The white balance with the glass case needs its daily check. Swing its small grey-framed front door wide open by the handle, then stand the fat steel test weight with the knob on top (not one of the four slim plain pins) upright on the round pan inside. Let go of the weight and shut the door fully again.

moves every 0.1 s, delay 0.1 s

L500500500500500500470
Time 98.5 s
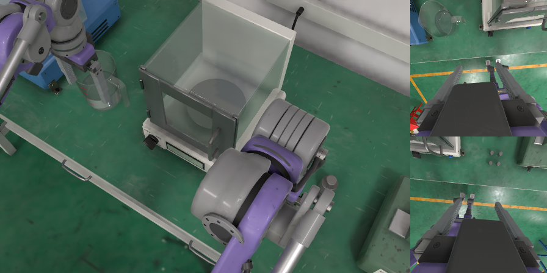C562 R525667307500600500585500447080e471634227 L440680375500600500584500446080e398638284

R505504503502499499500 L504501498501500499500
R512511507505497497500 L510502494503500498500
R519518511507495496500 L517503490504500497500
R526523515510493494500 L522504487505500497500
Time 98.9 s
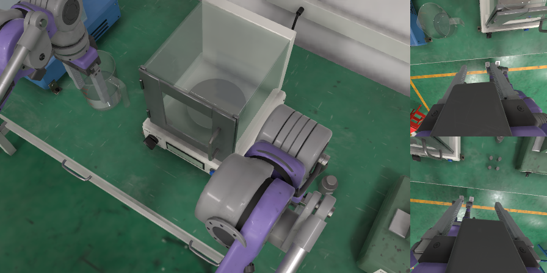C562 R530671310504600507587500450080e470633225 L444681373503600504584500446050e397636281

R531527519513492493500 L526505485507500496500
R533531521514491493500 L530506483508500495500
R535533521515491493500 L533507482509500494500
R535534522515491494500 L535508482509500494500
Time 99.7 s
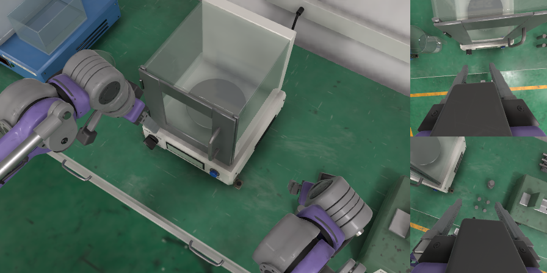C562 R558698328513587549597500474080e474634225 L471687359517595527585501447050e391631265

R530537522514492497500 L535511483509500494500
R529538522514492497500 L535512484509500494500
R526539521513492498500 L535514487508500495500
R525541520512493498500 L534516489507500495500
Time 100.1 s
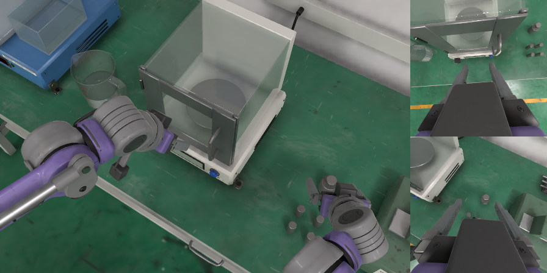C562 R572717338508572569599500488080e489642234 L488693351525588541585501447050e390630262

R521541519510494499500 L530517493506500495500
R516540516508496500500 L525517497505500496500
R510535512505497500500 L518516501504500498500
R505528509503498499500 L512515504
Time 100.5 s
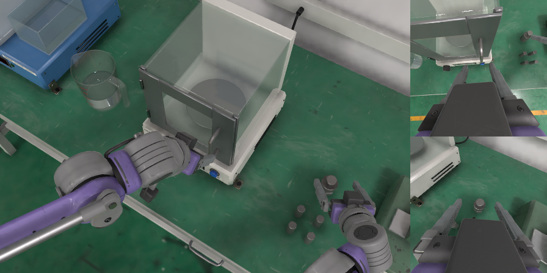C562 R580735346503562578600500496080e501654242 L500700350530582548585500447050e394631265

R502518505 L506510504
R500507502 L502504502
hold
hold
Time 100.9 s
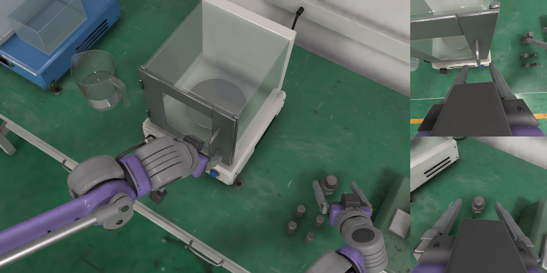C562 R580740347503561579600500496080e503657243 L502703351530582549585500447050e396632266

R500501501 L500501500
R501509506 L503508504
R501518511 L505515509500501499500
R501525515 L507519512
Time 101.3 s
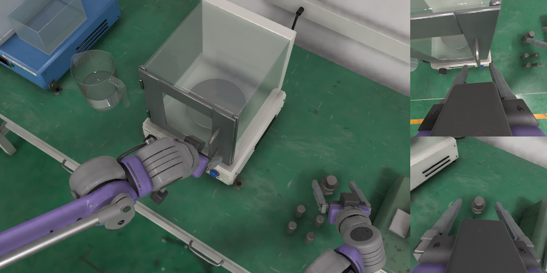C562 R580742349503561579600500496080e504658244 L502705352530582548585500447050e397632266

R501526516 L508520512
R501522513500501501500 L507517510
R500515509500501501460 L504511507500500500460
R500508505500500500460 L502506504500500500460
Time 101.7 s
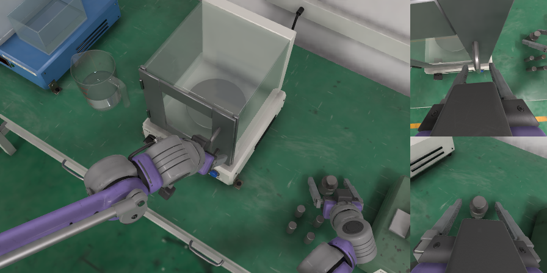C562 R581753355503561579600501495080e508666250 L505714357531582548584500446047e403635271

R500503502500500500460 L501503501500500500460
L501501500500500500468
R500500500500500500460
R500500500500500500460
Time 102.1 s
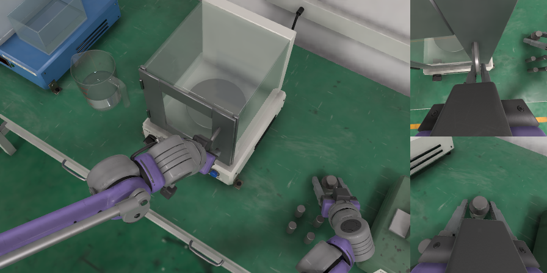C562 R581754356503561579600501496044e508667250 L506714357531582548584500446010e404635271

R500500500500500500460
hold
hold
R500491500 L496500495500502500500
R500480499 L491500490500505500500
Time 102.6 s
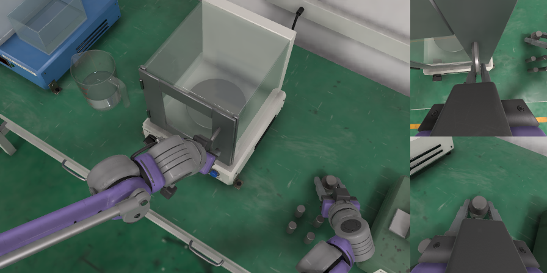C562 R581753356503562579600500496041e508666250 L505714357531582548584500445010e403634271

R497470497 L485500485500508500500
R495463493500501500500 L480500481500511500500
R490458489500502500500 L473500478500514500500
R485457484500502500500 L468500477500516500500
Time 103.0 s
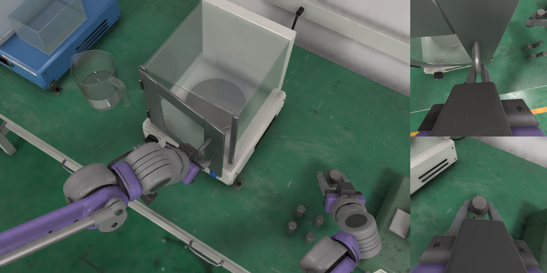C562 R578738353504562578600501494041e502657245 L497714349539582542573500432010e393631264

R478462477500503499500 L464500479500517500500
R473469471500505500500 L462500482500517500500
R469479468501505500500 L459500485500517500500
R466487468500505500500 L458500488499517501500
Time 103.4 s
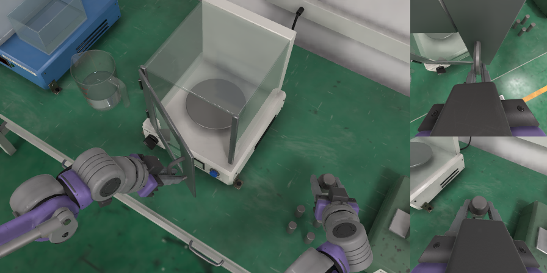C562 R567724341510562578599500488041e488642234 L481714340550581530552500415010e380629253

R460492475500506500500 L458500493499517501500
R455494484500506500500 L458500496500518501500
R452495494500506500500 L458500501500517500500
R451496503500505500500 L458500504500517501500
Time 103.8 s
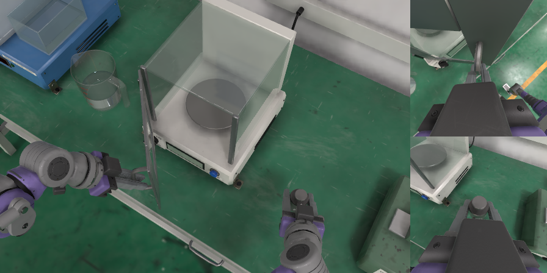C562 R548722334517562577598500478041e473633224 L462714338556581516527500404010e377629244

R452497509500505500500 L458501508500517501500
R453497513500505500500 L459501511500518501500
R453497517500504501500 L460501515500518501500
R454498519500504501500 L462501519500517501500
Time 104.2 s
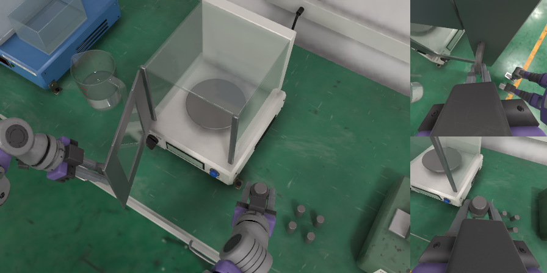C562 R530721338522562575596500472041e466631219 L446714341558581502503500400010e382629245

R455498521500504500500 L464501522500517501500
R456498522500504500500 L466501525500517501500
R457498523501504500500 L471501525500515501500
R458499524501504500500 L476501524500513501500
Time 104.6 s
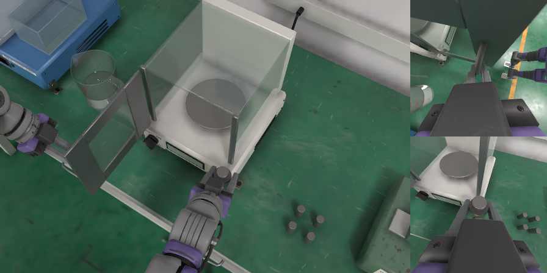C562 R507720349528562574594500465041e464631219 L430714352556581485474500404010e387630263

R461499523500504501500 L482501520500511501500
R465498520500503501500 L488501516500508500500
R472498517500503500500 L494501509500504500500
R479499513 L498501503
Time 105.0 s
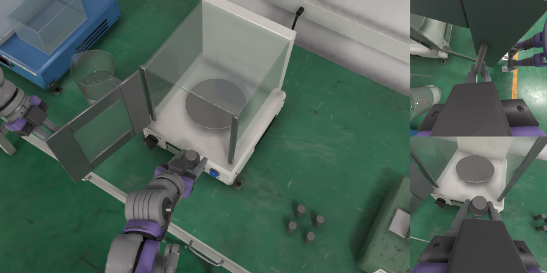C562 R492720359532562572592500460041e463632225 L424714358554581478461500408010e387632273

R489499507
hold
hold
hold
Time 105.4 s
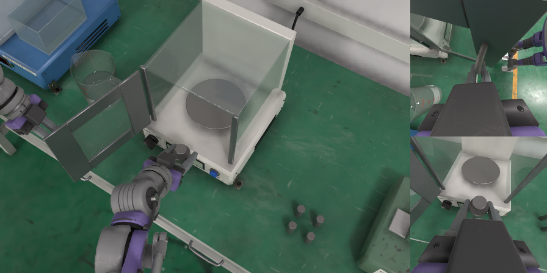C562 R489720360532562572591500460041e463633226 L424714358554581478462500408010e387632273

R504500509500501500500
R509500520
R513500529
R516500535
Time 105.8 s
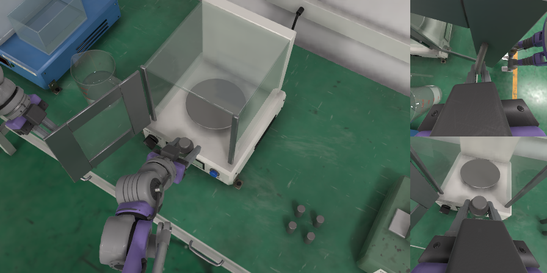C562 R493721368532562571591500459041e464635233 L424714358554581478461500408010e387632273

R519501541
R520502544
R520502545
R519502543
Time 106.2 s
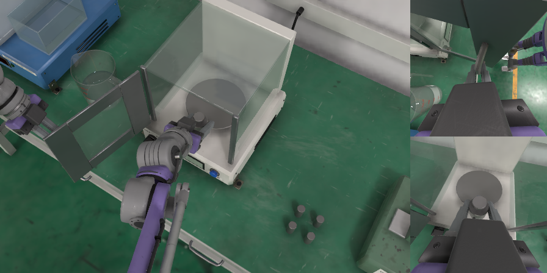C562 R501722388532562571591500459041e467643249 L424714358554581478461500408010e387632273

R517504537
R514505530
R510506522
R507506514
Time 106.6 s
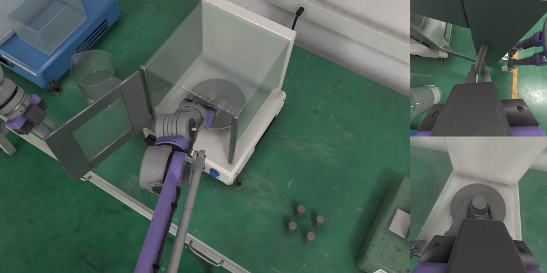C562 R508725402532562571591500459041e470653260 L424714358553582478461500408010e387632273

R503507507
R500507502
R499504499
hold
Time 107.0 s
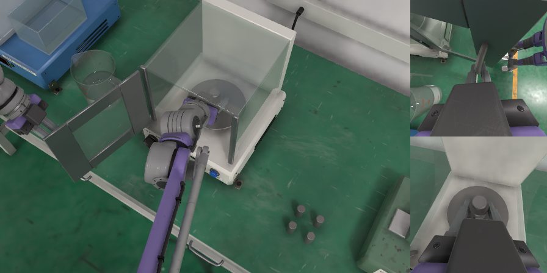C562 R509728404532561572591500459041e470655262 L424714358554582478462500408010e387632273

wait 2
R500501500499500500539
hold
R500500499
R499499498
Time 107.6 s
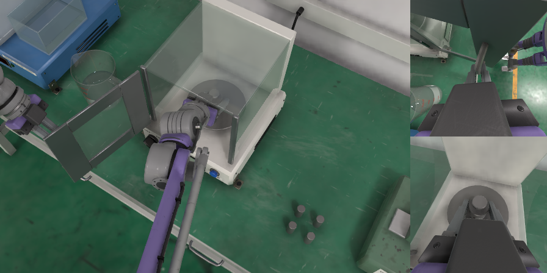C562 R508728403532562572591500459060e470655262 L424714358554582478462500408010e387632273

R496498492
R493497484
R489496475
R485496468 L501501499
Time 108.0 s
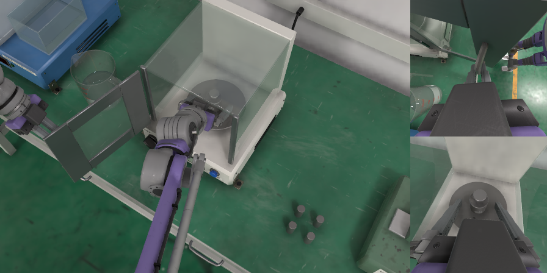C562 R506727396532562572591500459080e469650257 L424714358554582478462500408010e387632273

R482494462 L505501495500496500500
R480494456500500500500 L510501488500493501500
R479494453 L517501482500490501500
R481494452 L522501479500487500500
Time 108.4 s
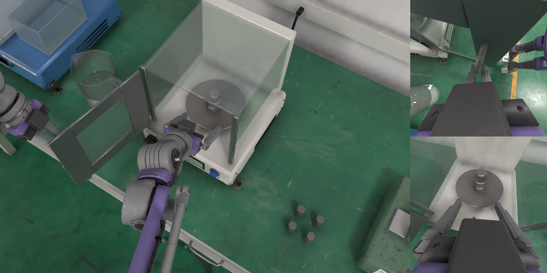C562 R497724378532561572591500459080e465639242 L428714354555582483471500404010e387631266

R490495451 L528501477500485500500
R501495451 L533501477500483500500
R514494453 L537501479500482500500
R523495455 L539501482500482500500
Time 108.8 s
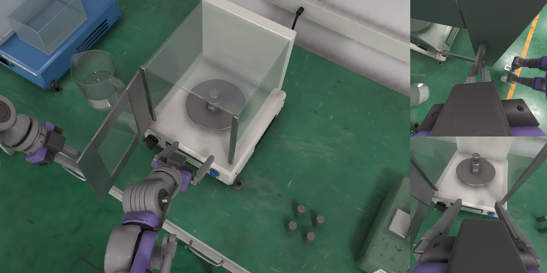C562 R497721356532562572591500459080e463632224 L442714343557582498497500400010e384629250

R528495458 L540501486500483500500
R531495460 L540501489500483500500
R534495462 L541501493500482499500
R535495463 L543500497500482499500
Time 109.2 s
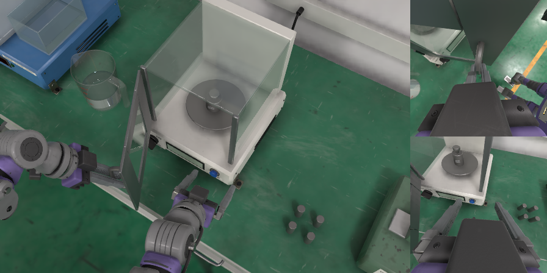C562 R508719339532562572591500459080e461630212 L457714338556582512521500402010e379629244

R533495466 L543500501500482500500
R531496470 L543500504500483500500
R526497476 L542500508500483500500
R519498483 L542500512500482500500
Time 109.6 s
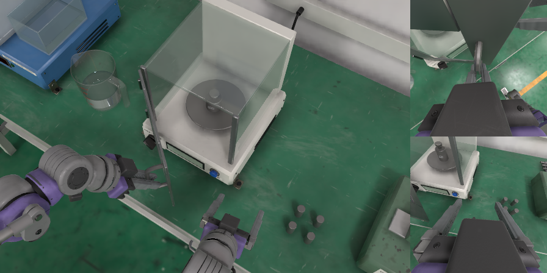C562 R523716323532562572591500459080e455629203 L478714339550582529550500413010e379629252

R511499491 L540500516500482500500
R504500498500500500500 L539500519500483499500
L536500522500483499500
L532500523500484500500
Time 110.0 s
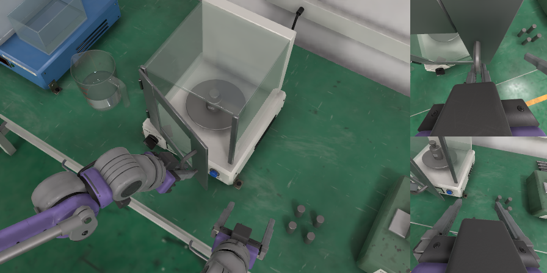C562 R526716321532562572591500459080e454629203 L495714347540582541572500430010e391631263

L526500522500486500500
L520500519500488500500
L514500515500492500500
L509500511500495500500
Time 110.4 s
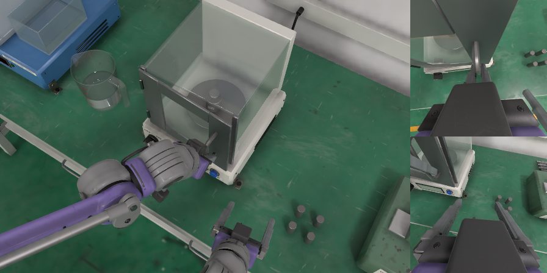C562 R526716321532562572591500459080e454629203 L505714356532582548583500445010e402634270

L504500505
L501500501
hold
hold
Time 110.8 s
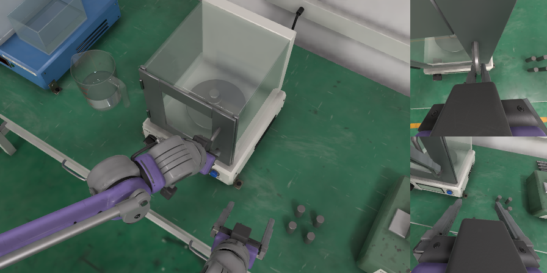C562 R526716321532562572591500459080e454629203 L506714357530582548585500447010e404635271

hold
R500500500
L501500501500500499540
L501499501500500499540
L501499500500500500540
L500499500500500500540
L498497498500500500540
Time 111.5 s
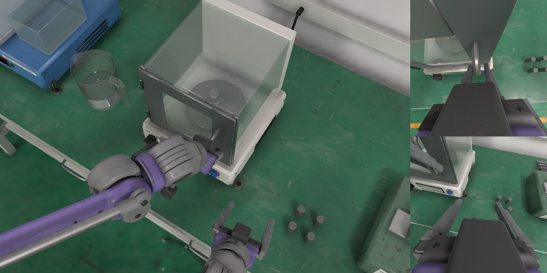C562 R526716321532562572591500459080e454629202 L506714357530582549585500447040e404635271

L496491495500500500540
L495485491
L493480488
L491476486
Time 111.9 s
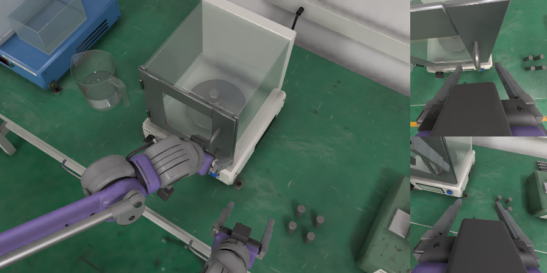C562 R526716321532562572591500459080e454629202 L504709354530582549585500447080e401634269

L489474484
L490476485
L492480488
L495487492
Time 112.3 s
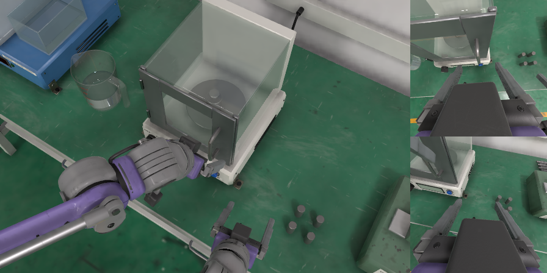C562 R526716321532562572591500459080e454629202 L499697347530582549585500447080e392631263

L498494497
hold
hold
hold
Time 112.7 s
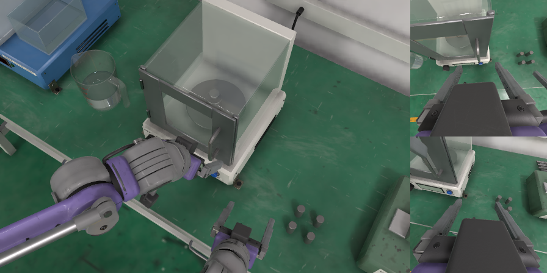C562 R526716321532562572591500459080e454629202 L499696346530582549585500447080e391630263

hold
hold
hold
hold
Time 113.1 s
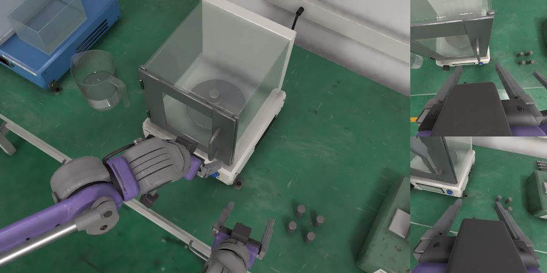C562 R526716321532562572591500459080e454629202 L499696346530582549585500447080e391630263

hold
hold
hold
hold
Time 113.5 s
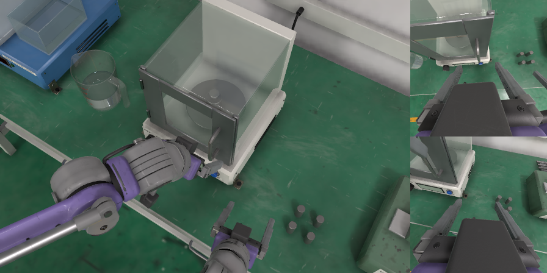C562 R526716321532562572591500459080e454629202 L499696346530582549585500447080e391630263

done
